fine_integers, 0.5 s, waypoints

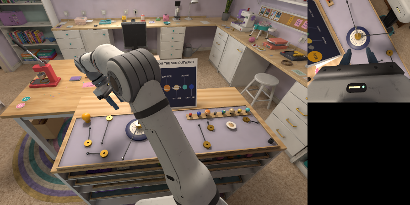R 537 248 183, -20 -46 -86, -92 40 0, 46. Base. Camera 7 141 658, 73 -8 -67, -11 -99 0
53651,24781,18272,14683,-22323,3958,4586,0,0,0

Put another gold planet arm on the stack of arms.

56573,29450,15860,7227,-25309,1998,4586,-1,1,1
